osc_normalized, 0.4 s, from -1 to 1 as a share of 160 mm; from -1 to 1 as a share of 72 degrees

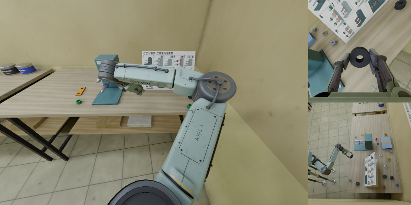R 777 -27 140, 56 -41 -71, -79 -53 -31, 52. Base. Head -12 40. Camera 240 -17 476, 75 -15 -64, -20 -98 0

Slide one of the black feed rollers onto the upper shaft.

[-0.017, 0.287, 0.056, -0.131, -0.093, 0.114, 0.31, 0.000, 0.000, 0.000, 0.000, 0.000]
